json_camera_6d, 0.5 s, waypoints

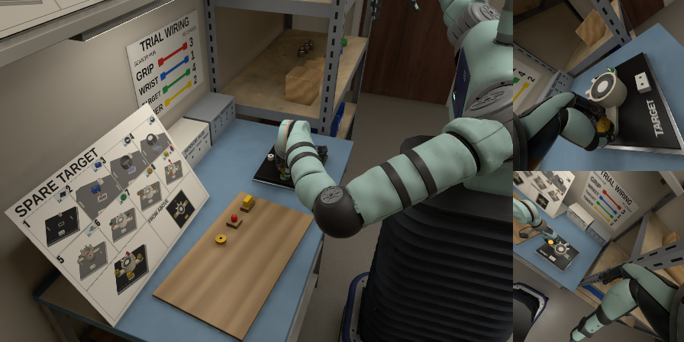R 351 -400 977, 30 85 43, -81 -1 59, 81, tips 13 -10 103, 18 89 104, 3 90 105. L 78 -1 1094, 0 79 61, 25 59 -77, 20, tips 15 -22 105, 21 -57 106, 4 -52 105. Base. Camera 712, 0 -79 -61
{"right": {"position": [0.351, -0.400, 0.977], "rotation": [-0.506, 0.525, -0.684, -0.809, -0.013, 0.588], "gripper": 0.081, "thumb": [0.013, -0.010, 0.103], "index": [0.018, 0.089, 0.104], "middle": [0.003, 0.090, 0.105]}, "left": {"position": [0.078, -0.001, 1.094], "rotation": [0.968, -0.156, 0.199, 0.253, 0.590, -0.767], "gripper": 0.020, "thumb": [0.015, -0.022, 0.105], "index": [0.021, -0.057, 0.106], "middle": [0.004, -0.052, 0.105]}, "base": [0.000, 0.000, 0.000]}

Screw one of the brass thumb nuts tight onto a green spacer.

{"right": {"position": [0.351, -0.400, 0.977], "rotation": [-0.506, 0.526, -0.684, -0.809, -0.014, 0.588], "gripper": 0.081, "thumb": [0.013, -0.010, 0.103], "index": [0.018, 0.089, 0.104], "middle": [0.003, 0.089, 0.105]}, "left": {"position": [0.078, -0.001, 1.095], "rotation": [0.842, -0.329, 0.427, 0.539, 0.512, -0.669], "gripper": 0.040, "thumb": [0.013, -0.012, 0.105], "index": [0.020, -0.067, 0.105], "middle": [0.005, -0.068, 0.104]}, "base": [0.000, 0.000, 0.000]}
